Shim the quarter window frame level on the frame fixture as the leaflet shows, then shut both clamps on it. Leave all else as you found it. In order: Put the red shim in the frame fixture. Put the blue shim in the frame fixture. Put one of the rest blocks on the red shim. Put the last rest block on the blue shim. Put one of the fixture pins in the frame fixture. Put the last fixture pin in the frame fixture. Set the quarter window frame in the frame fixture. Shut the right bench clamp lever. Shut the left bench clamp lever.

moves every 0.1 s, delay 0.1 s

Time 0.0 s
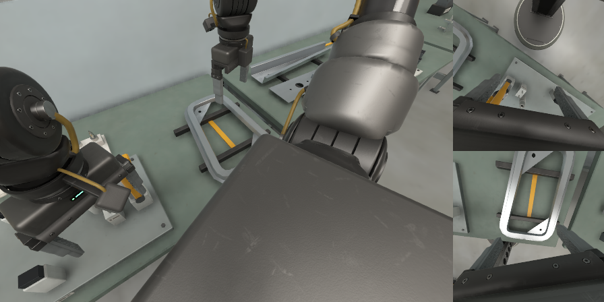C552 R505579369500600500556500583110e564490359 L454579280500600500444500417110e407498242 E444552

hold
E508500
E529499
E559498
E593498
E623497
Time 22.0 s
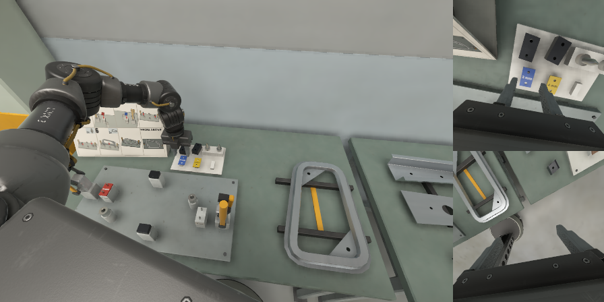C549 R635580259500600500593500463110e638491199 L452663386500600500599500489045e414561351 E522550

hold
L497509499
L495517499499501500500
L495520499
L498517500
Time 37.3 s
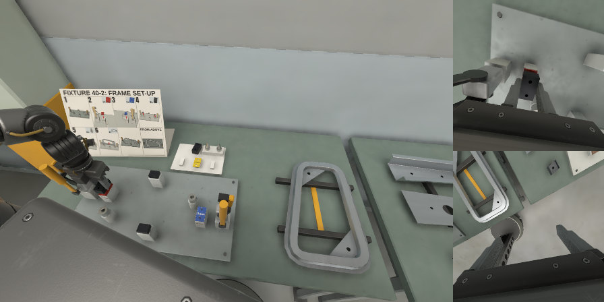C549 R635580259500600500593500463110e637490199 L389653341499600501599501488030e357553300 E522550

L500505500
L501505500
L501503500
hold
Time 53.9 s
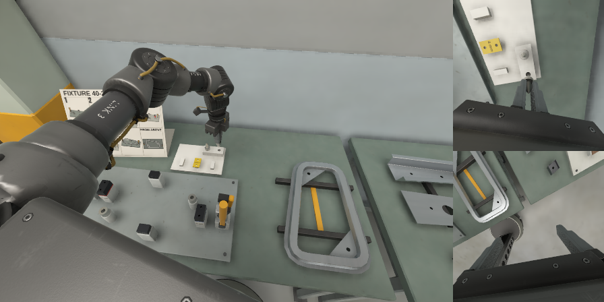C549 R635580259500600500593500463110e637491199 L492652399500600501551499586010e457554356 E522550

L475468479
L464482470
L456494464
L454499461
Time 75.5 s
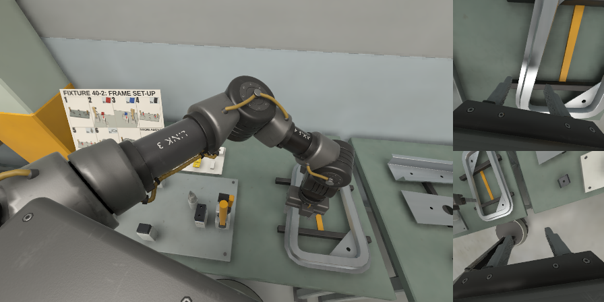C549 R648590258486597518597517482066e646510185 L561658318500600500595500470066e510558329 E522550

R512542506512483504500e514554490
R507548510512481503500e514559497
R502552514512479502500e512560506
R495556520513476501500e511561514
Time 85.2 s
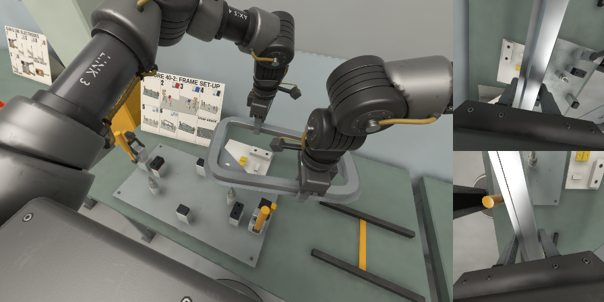C549 R548610314500600500518500598043e601520295 L528611373500600500464500407042e476517345 E522550

L500498500 B497500575
R500498497 B498500568
L501497498 B499500559
B499500549
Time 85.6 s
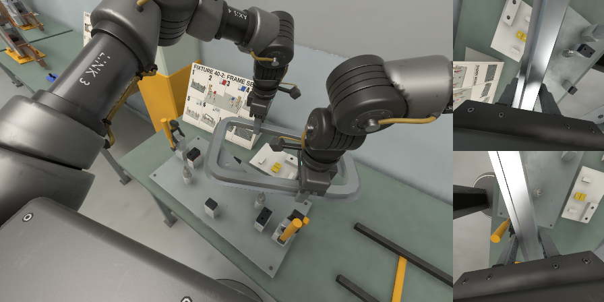C550 R548610313500600500518500598043e602520295 L528611373500600499464499407042e476517345 E522550

B499500538
L503498500 B499500526
R501498497 B499500512
R502498497500500500500 L503498498
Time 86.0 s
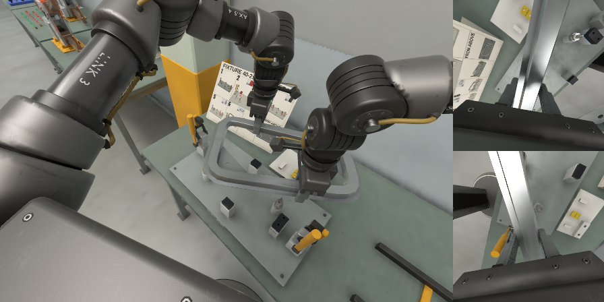C550 R548610313500600500518500598043e602520295 L528611373500600499464499407042e476517345 E522550

hold
L502498499
hold
R498498499
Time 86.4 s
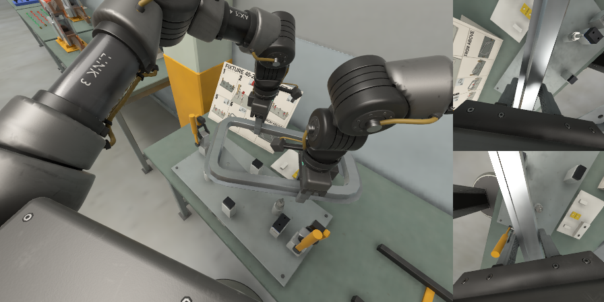C549 R548610313500600500518500598043e602520295 L528611373500600500464500407042e476518345 E522550

hold
hold
hold
R490498500500504500500e489495503 L498498502500504500500
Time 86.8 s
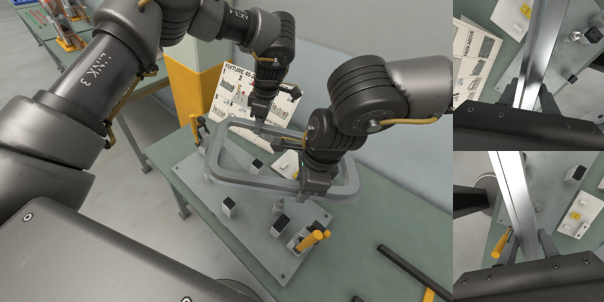C550 R548610313500600500518500598043e602520295 L529611372500600499464499407042e477518345 E522550

R478499501500508500500e476490507 L495500506500508500500e497504502
R464500503500513500500e465493511 L491501510500513500500e496506504
R456502504500516500500e460501514 L489503511500516500500e496506503
R450502505501518500500e455506515 L489503511501518500500e496505503
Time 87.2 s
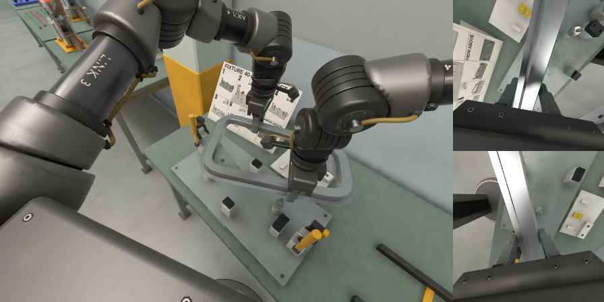C549 R540611314500600500528500596043e594518298 L527612375500600499454499411042e475519346 E522550

R451503506501519500500e454508513 L491503509501519500500e496506504
R452504507501519500500e454509511 L494504507501520501500e499504502
R455508507500519500500e456512509 L497509505501519501500e503505501
R463521507500516500500e462521509 L499521502501516500500e505511502
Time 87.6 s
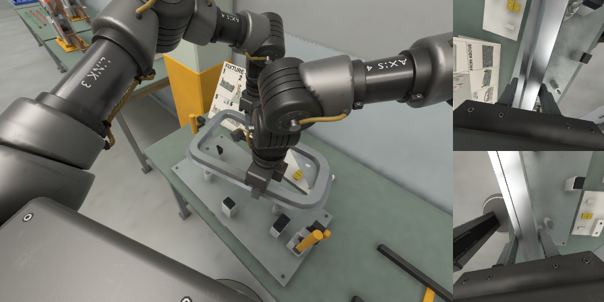C550 R521613317500600500552500585043e576521303 L524614379501600499433500426042e473521347 E522550

R474534506501512500500e472529508 L501533501500512500500e507519503
R483540504501509500500e479532507 L505540499500510500500
R489539502501508500500e486532506 L509540497500508501500
R494535500501505500500e492533505 L507535496500505501500
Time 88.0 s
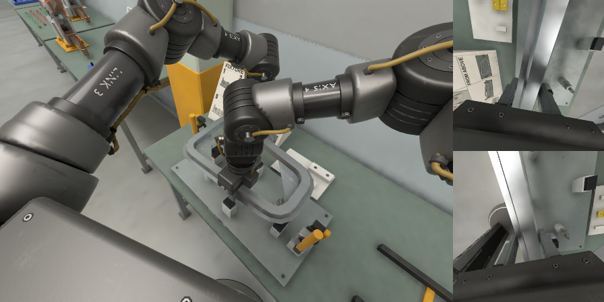C550 R509625319501600499568500573043e564531306 L524626380501600499420500441042e476528348 E522550

R497529499501502500500e494527503 L503527497
R498524499e497520502 L500521498
R498518499e497513501 L499516499
R498510500e498506501 L500508499
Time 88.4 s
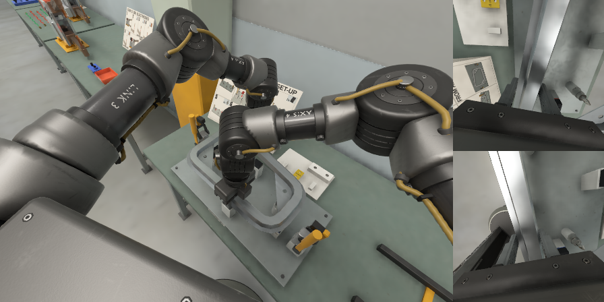C549 R507638320500600500571500570043e561543308 L525639379500600500417500445042e479538349 E522550

hold
L501497498
hold
hold
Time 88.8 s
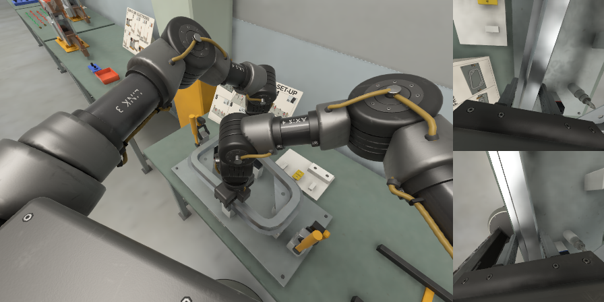C550 R507642320500600500572500570043e560545308 L525643379500600500416500445042e480540348 E522550

R500499499 L500497498500499500500
R501501498 L501498498501499501500
R502503497501499501500 L502499497
R502504497 L502500497501499501500
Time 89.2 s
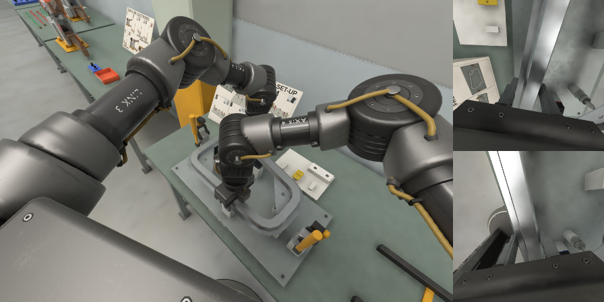C550 R507642319501600501572499570043e560546308 L526643379500600500417500445042e480540348 E522550

R502505497 L501501497
R500504498 L500502498
R499504498 L499503499e499507501
R499504499 L499503499e500509500
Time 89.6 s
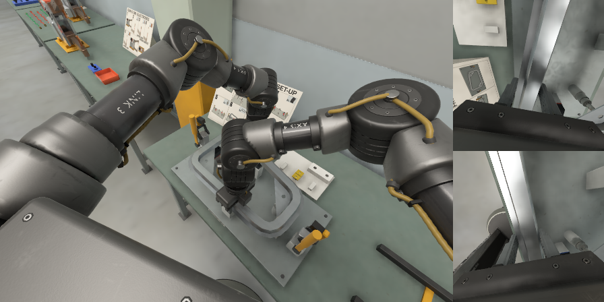C549 R508645319500600502571499570043e561547308 L526644379500600502417501445042e481541348 E522550

R500504499 L500504499e499509501
R500504500 L501503499
R500504499 L501503499
R500504500 L500502499
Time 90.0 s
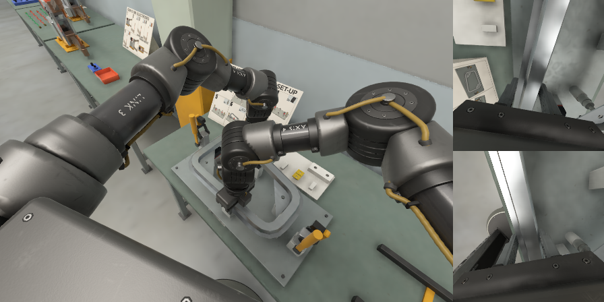C550 R508646319500600501571499570043e561549308 L526646379499600501417500444042e480544349 E522550

R500504499 L499503498
R500504499 L499503497
R500504499 L499503498
R500504499 L500503498
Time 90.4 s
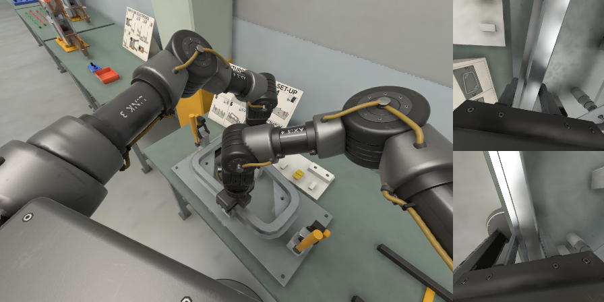C550 R508649319500600502571499570043e561550308 L526648379499600502417500444042e481546349 E522550

R500504499 L499503498
R500504499 L499503498
R500504499 L499504498
R500504499e503512500 L500504498
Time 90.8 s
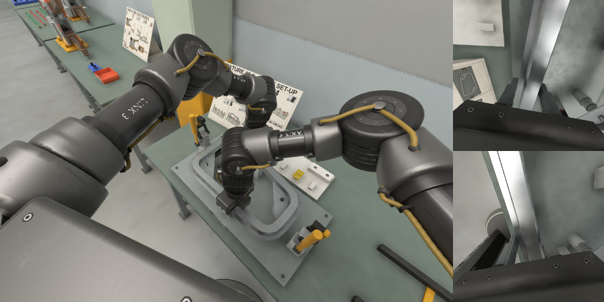C550 R508651319500600502571499570043e560552308 L526650379499600502417501444042e481548349 E522550

R500504499e505515499 L500503498
R500504499e504511499 L500503499
R500504499e500505500 L500503499
Re500502500
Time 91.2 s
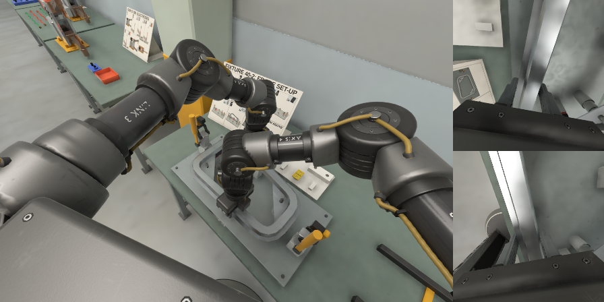C550 R508654319500600502571499570043e561557308 L526654379499600502417500445042e482550348 E522550

R500500498500499500500
hold
hold
R500498500500500500500 L500498500500500500500
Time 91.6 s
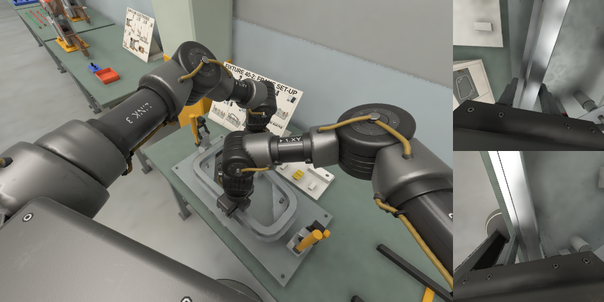C549 R508654319500600502571499570043e562558308 L526654379499600502417500445042e482550348 E522550

hold
hold
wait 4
L500498499
R500500499500500500514 L500499499500500500514
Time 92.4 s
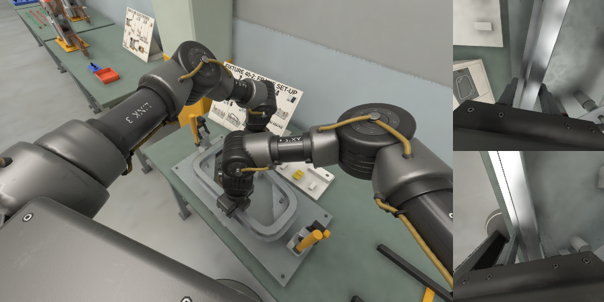C549 R508654319500600502571499570043e562557308 L526654379499600501417500445042e482550348 E522550

hold
hold
hold
R500499500
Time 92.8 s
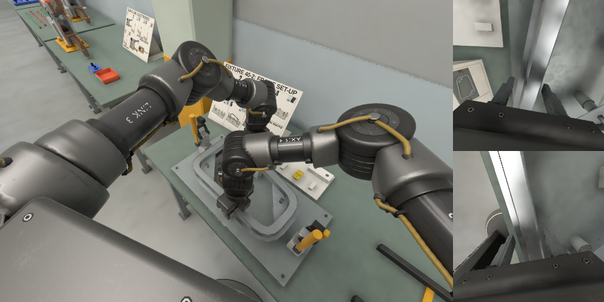C549 R508654319499600502571499570057e562558308 L526654379499600501417500445056e482550348 E522550

R500491500 L500492500
R500479500500499500500 L500481499
R503466498 L498468500500499500500
R508457495499499499479 L493460500500499500483
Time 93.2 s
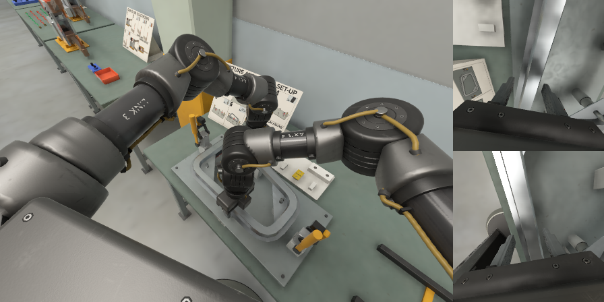C549 R508649319499600502571499571057e562555308 L526649379499600502417500445056e482547348 E522550

R518455489495498496500e509456499 L481458502502496501500
R530459483490496492467e505448496 L464463503503492503468
R539464478487495490500e507450494 L453466502504490503500
R545468475486494489485e508454492 L449467501504489503480e453473507
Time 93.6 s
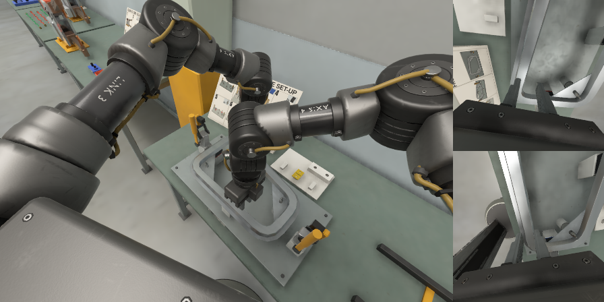C549 R517631314506600494568500573018e566538308 L516633380497600505421500438025e472534351 E522550

R549474473486493488500e508464492 L448472500505488504500e453482506
R549481471485493488495e503470492 L447480501505488505488
R545486472487494490500e504476493 L447486502505488505500
R539490475490496492500e510485495 L448490504505488504500
